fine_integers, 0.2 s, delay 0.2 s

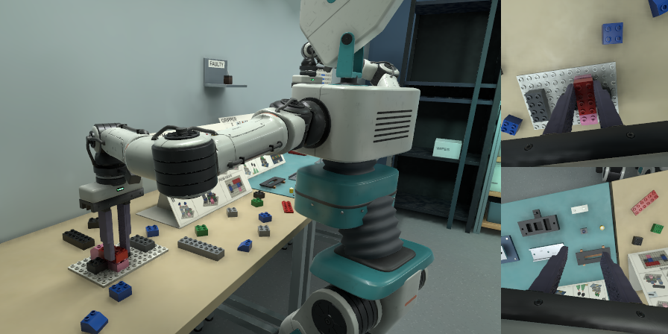R 430 -260 293, 0 0 -100, 0 100 0, 57. L 263 547 50, 0 0 -100, -33 94 0, 30. Base. Camera -449 770 438, 73 -63 -25, -64 -76 4
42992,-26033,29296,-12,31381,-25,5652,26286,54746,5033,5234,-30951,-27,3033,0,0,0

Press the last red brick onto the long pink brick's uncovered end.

42998,-26017,29268,4,31404,-28,5652,26263,54812,4538,5229,-30960,-30,0,-9,1,-1
